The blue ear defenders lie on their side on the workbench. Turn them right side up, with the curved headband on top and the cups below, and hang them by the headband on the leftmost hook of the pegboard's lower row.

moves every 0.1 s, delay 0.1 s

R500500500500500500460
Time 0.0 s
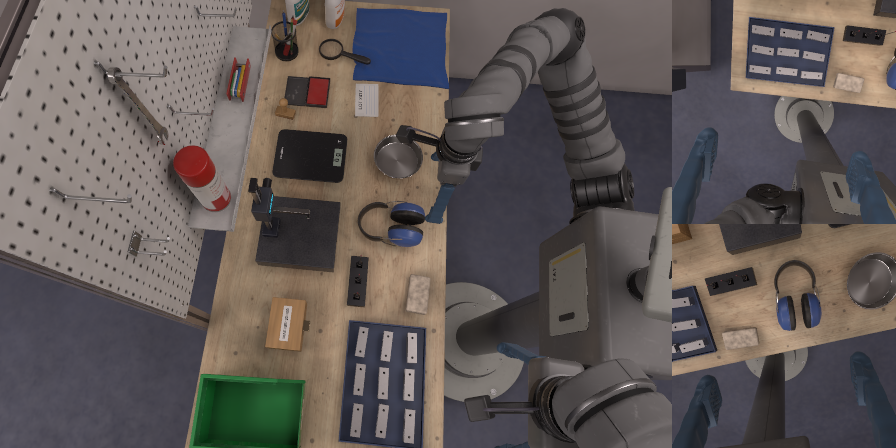C570 R552704341500600500516500599124e604663401 L562668242501600500516500599124e607646187

R498507503500500500460
R495517508500499500460
R490531515500498500460
R487543521500497500460
R484553525500496500462
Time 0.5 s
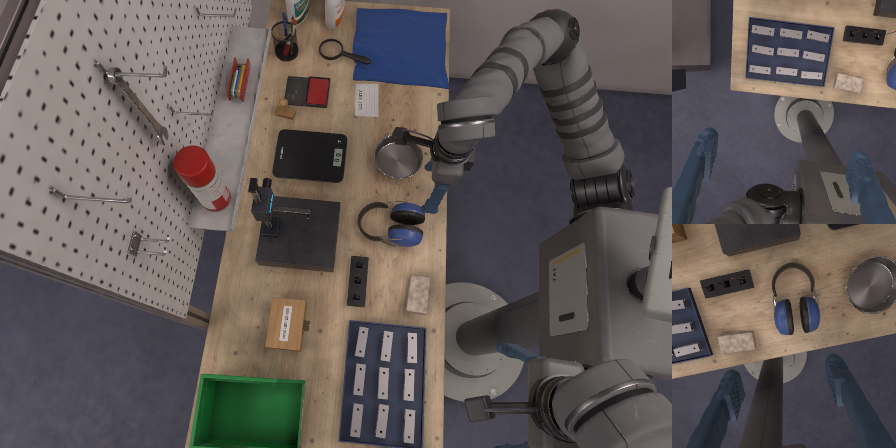C570 R551709344500600500515500599080e604666404 L562668242501600500516500599124e607646187

R482558527500496500500
R481561527500496500500
R481563526500497500500
R482564526500497500500
R484563525500497500500
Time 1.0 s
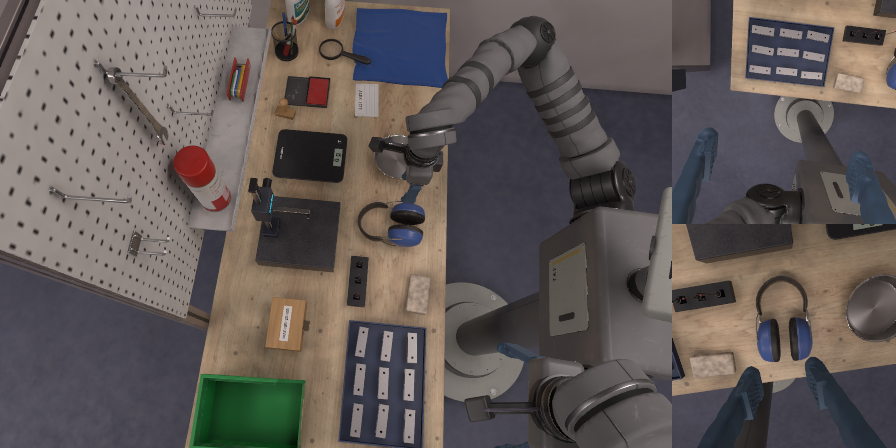C570 R543736355500600500510500600042e601679413 L562668242501600500516500599124e607646187

R485562524500496501500
R486563523
R487563523500497501500
R487563523500497500500
R488555520500497500500
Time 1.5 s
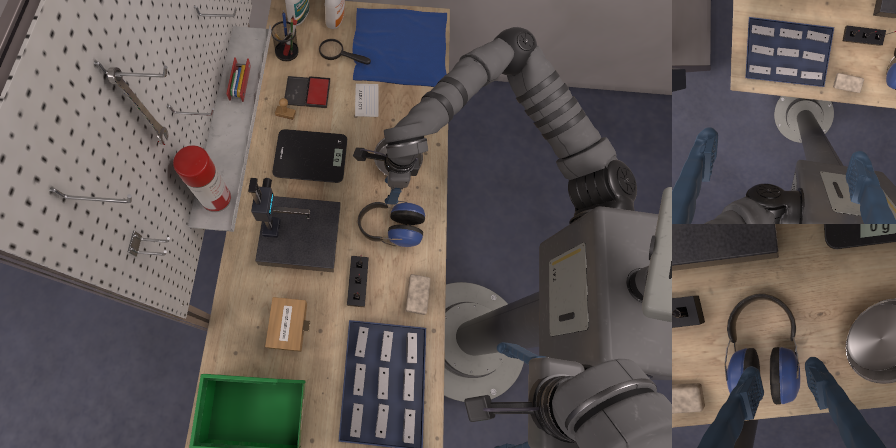C570 R537763366500600500505500600042e599694420 L562668242501600500516500599124e607646187

R489545517
R493530511500498501500
R496515506
hold
hold
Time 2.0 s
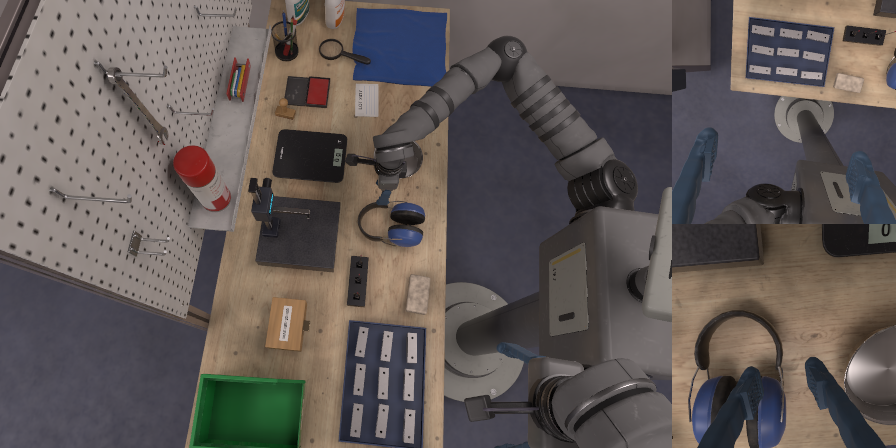C570 R533778371500600499502501600042e598703422 L562668242501600500516500599124e607646187

R500502500
R499511498500501500500
R499523496
R499535495
R499541495500501500500
R500541497
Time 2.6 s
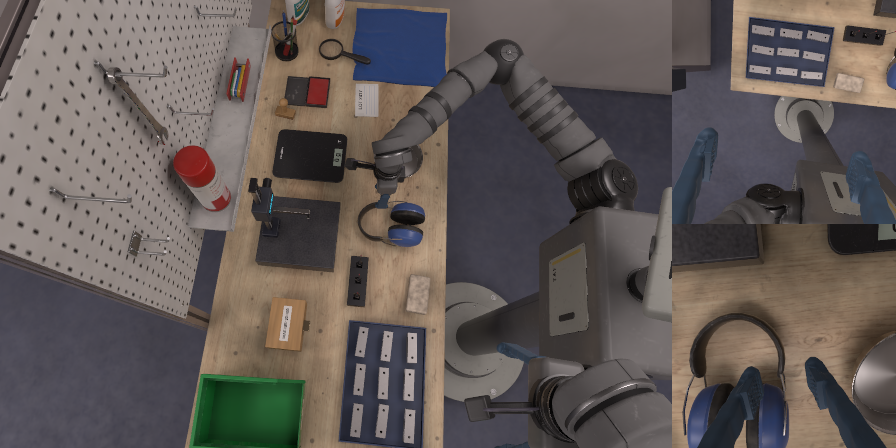C570 R533784370500600500503500600042e597706422 L562668242501600500516500599124e607646187

R500537498
R499531499500500501500
R499525499
R499516499
hold
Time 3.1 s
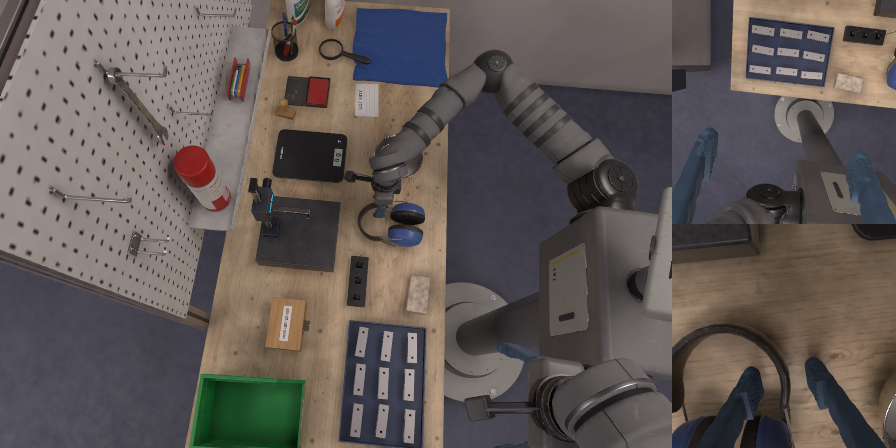C570 R533798369500600500503500600042e594713421 L562668242501600500516500599124e607646187

R500502500
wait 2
R500500500500500500460
R500500500500500500460
R500500500500500500460
hold
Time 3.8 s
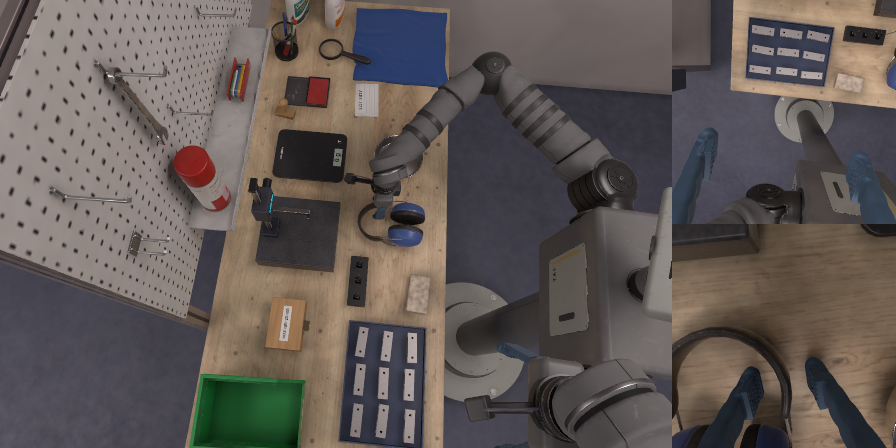C570 R532801369500600500503500600042e594714421 L562668242501600500516500599124e607646187

R500500500500500500460
hold
hold
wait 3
R500491500
R499481499
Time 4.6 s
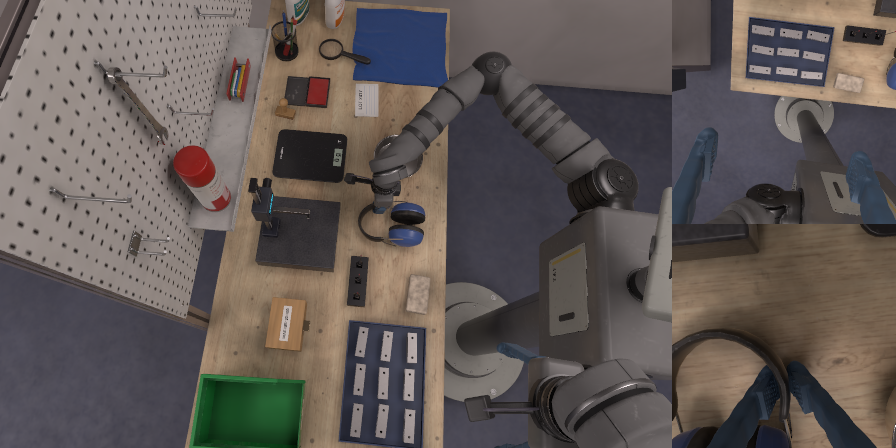C570 R532801369500600500504500600008e594714421 L562668242501600500516500599124e607646187

R498467499500500500500
R497456498500500500500
R495446498501500503500
R493438496501499506500
R491434494502498511500
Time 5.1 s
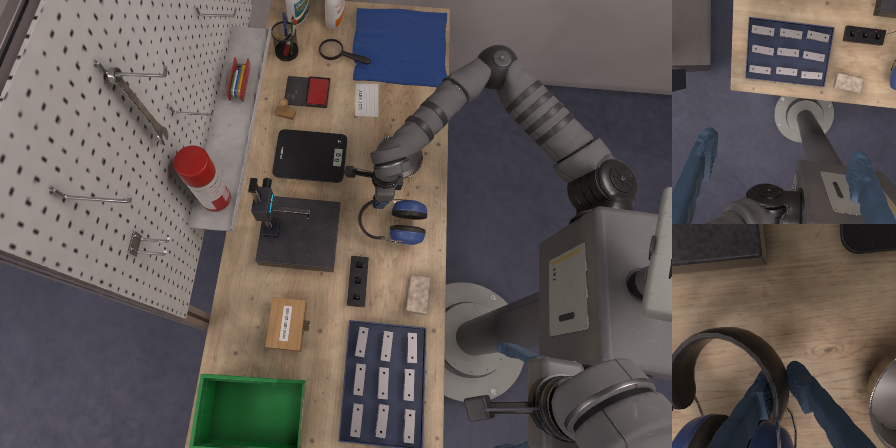C570 R532790369498600500503500600008e595708421 L562668242501600500516500599124e607646187

R489433491502497515500
R487433489502497519500
R486434487502497521500
R483434486502496522500
R480434484503496522500
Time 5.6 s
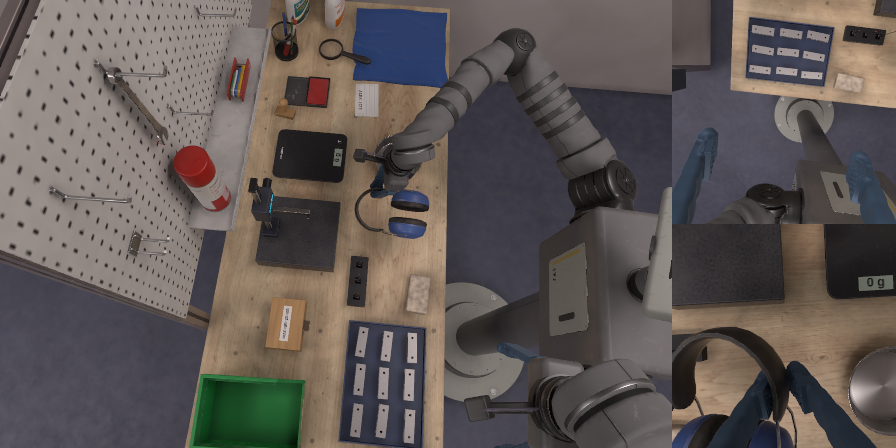C570 R526760365475597503500497600007e601696422 L562668242501600500516500599124e607646187

R478434483502496522500
R477435481502496522500
R475437480501496522500
R474439478501496523500
R471440476501496523500
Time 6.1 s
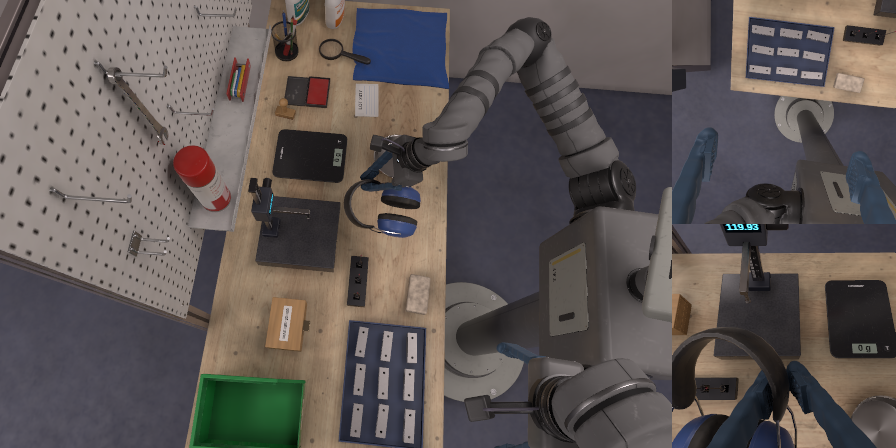C570 R518735359448585505497492600007e604687420 L562668242501600500516500599124e607646187

R471442475501496522500
R469443474501496522500
R467444473500496522500
R466446470500496522500
R465447466500496521500
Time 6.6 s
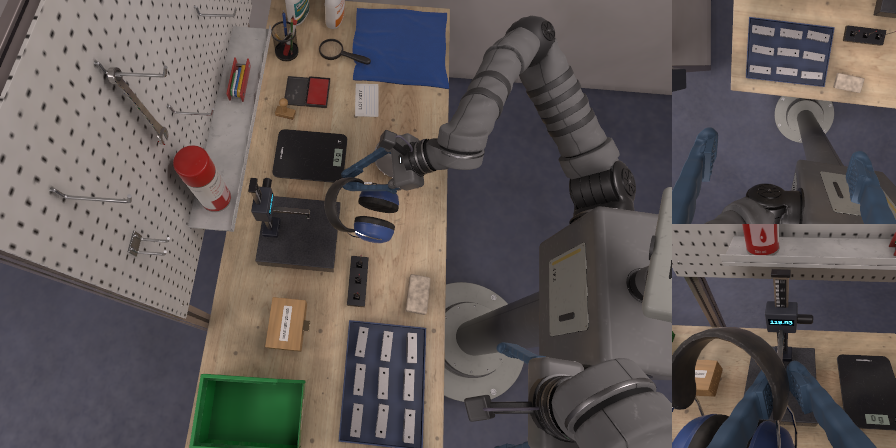C570 R505710349423564503494488599007e601681414 L562668242501600500516500599124e607646187

R463450463500496521500
R460453463499496521500
R458456463499496521500
R456458462499496521500
R456462461499496521500
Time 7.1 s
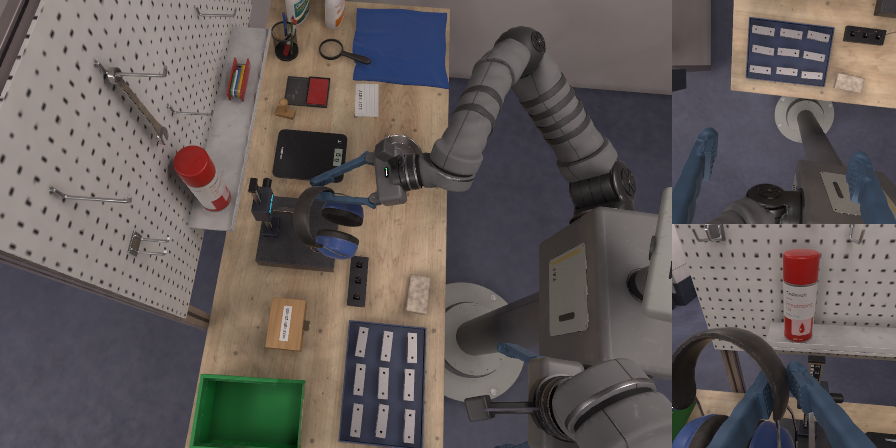C570 R487687333406535498493486599007e592678404 L562668242501600500516500599124e607646187

R456467461499497520500
R459472463499497519500
R462477465499497517500e482494463
R468483470499497514500e495478463
R476488477499498510500e505467464
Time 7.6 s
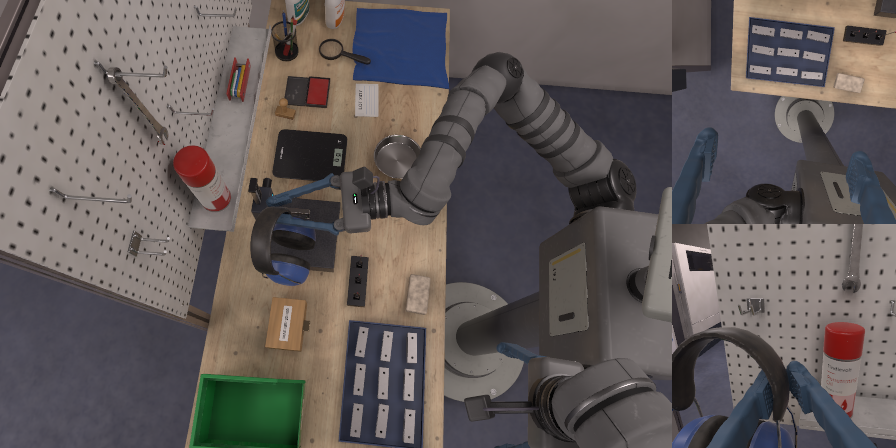C570 R469673317400507494493485599007e580679389 L562668242501600500516500599124e607646187

R486493487499499506500e507474475
hold
R498499500
hold
hold
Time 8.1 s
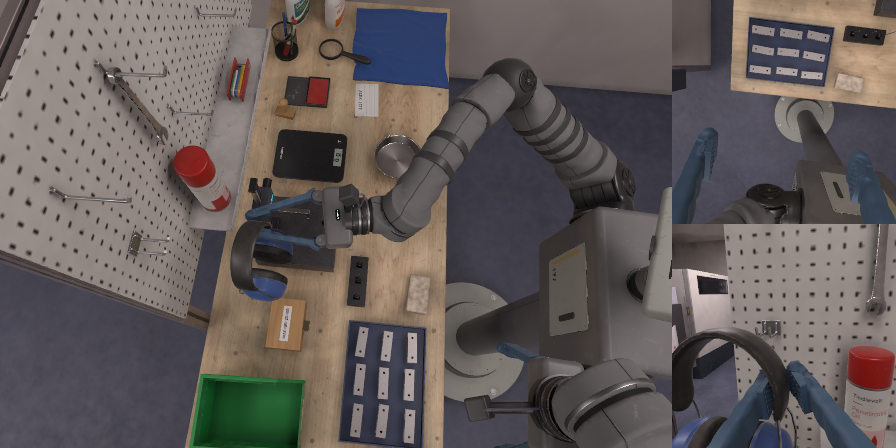C570 R463669311400497492492485599007e582670379 L562668242501600500516500599124e607646187

R488500501499499500500
R475499502498498500500
R458500502497498499500
R447500502497497500500
R442500503497497500500
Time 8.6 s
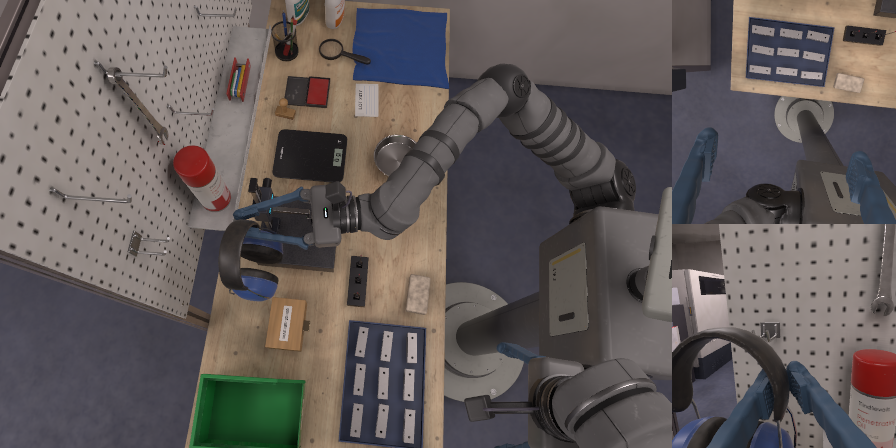C570 R456669311400498490491487599007e579673377 L562668242501600500516500599124e607646187

R442499504497497500500
R446499504497498500500
R452500503
R460504503
R468508503
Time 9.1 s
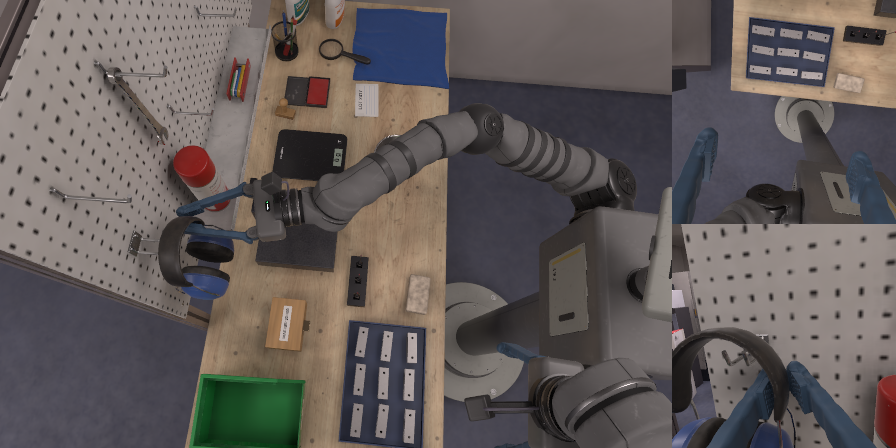C570 R432669312401498487487491599007e569684362 L562668242501600500516500599124e607646187

R480513503
R489516501500500501500
R495518501
R498517500499500501500
R499512500499500501500
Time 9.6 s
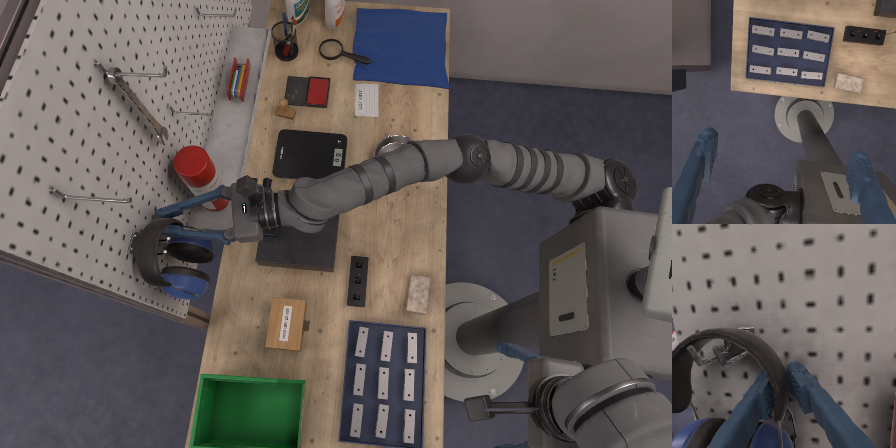C570 R423675313401497487487490599007e565692352 L562668242501600500516500599124e607646187

hold
hold
hold
hold
R500502499501500500531
hold
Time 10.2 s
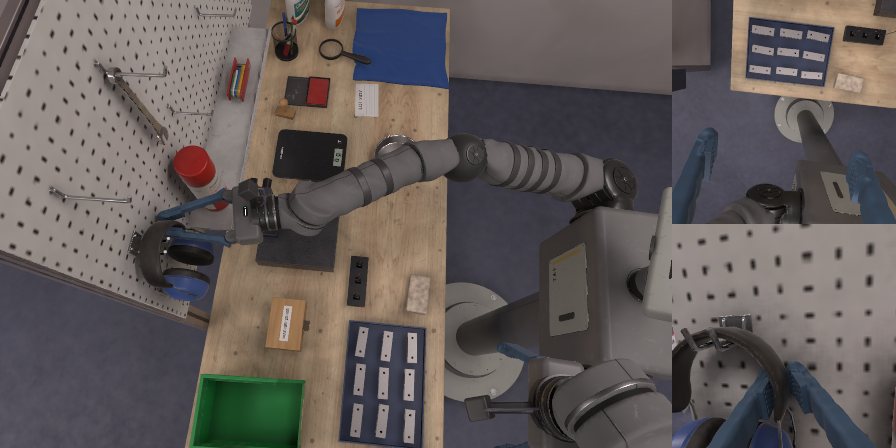C570 R423677313401496487487491599007e564693353 L562668242501600500516500599124e607646187

hold
hold
hold
hold
hold
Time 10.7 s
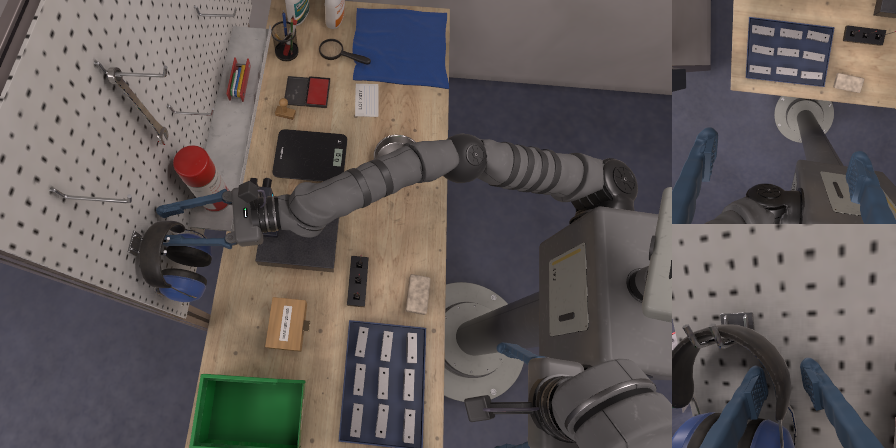C570 R423678313401496487487490599038e564694353 L562668242501600500516500599124e607646187

hold
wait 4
R506500501
R515499501
R528498501
R539498501
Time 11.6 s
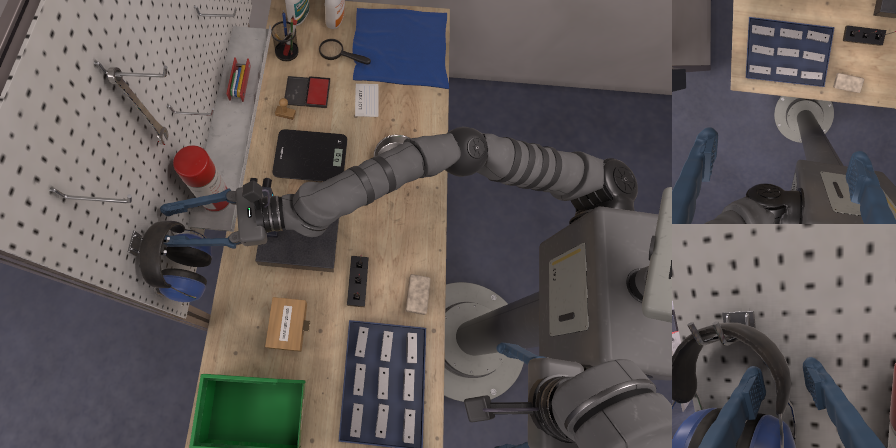C570 R426678313401496487488490599038e565693357 L562668242501600500516500599124e607646187

R549495499e522470546
R557491498500499500500e535446535
R561488498e548426517
R561487502500500499500e556420503
R553489506e551435500
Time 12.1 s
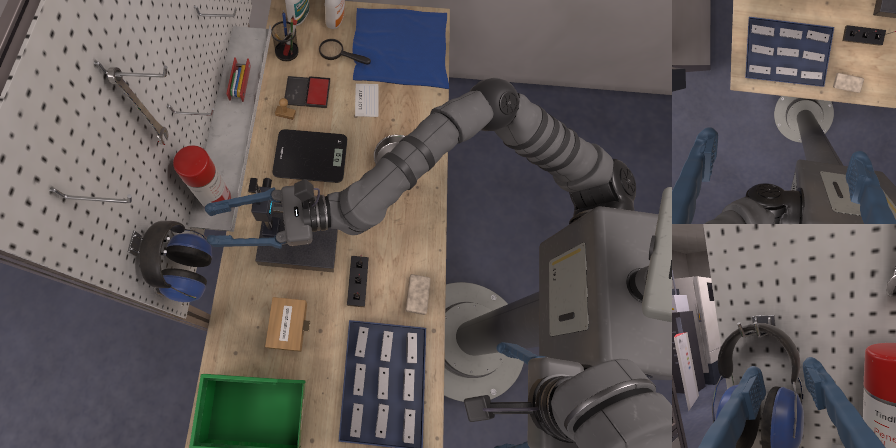C570 R448674312401495486487490599038e575676373 L562668242501600500516500599124e607646187

R542491508e540457503
R528494505
R515497502
R506498500
hold
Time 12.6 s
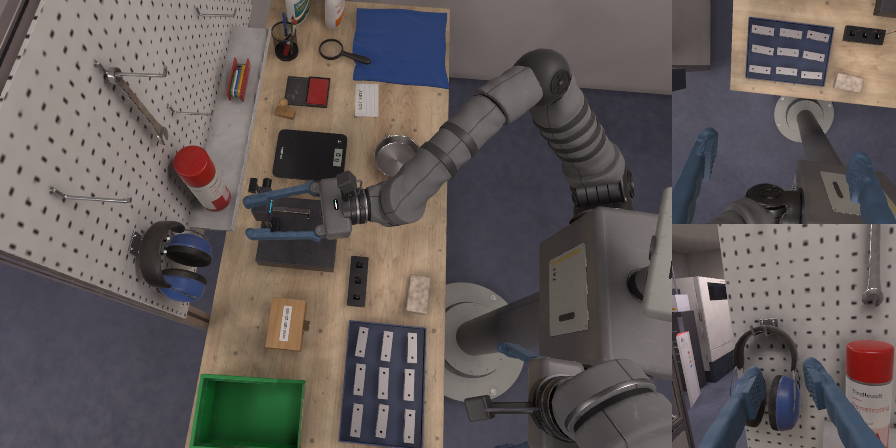C570 R462671314401496487487491599038e591658374 L562668242501600500516500599124e607646187

hold
hold
hold
hold
hold
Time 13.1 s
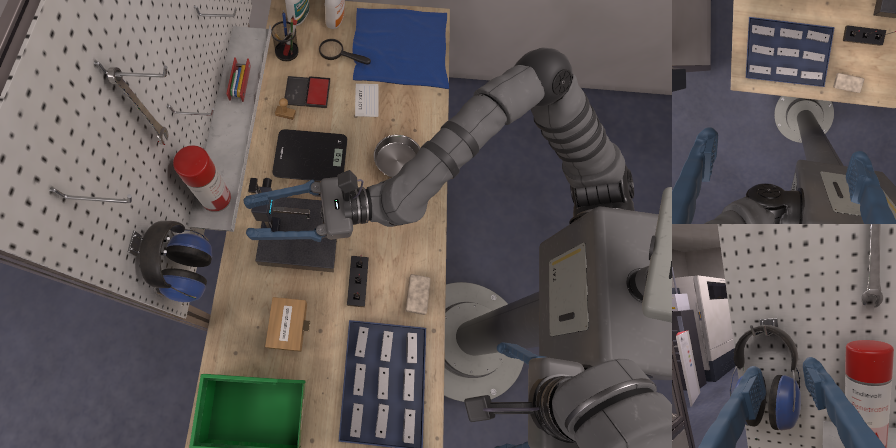C570 R462671314401496487487491599038e591658374 L562668242501600500516500599124e607646187

hold
hold
hold
hold
hold
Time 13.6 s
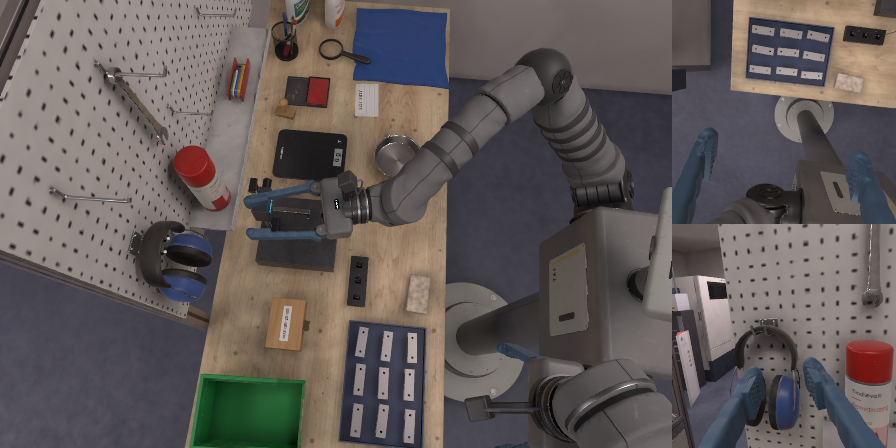C570 R462671314401496487487491599038e591658374 L562668242501600500516500599124e607646187

done
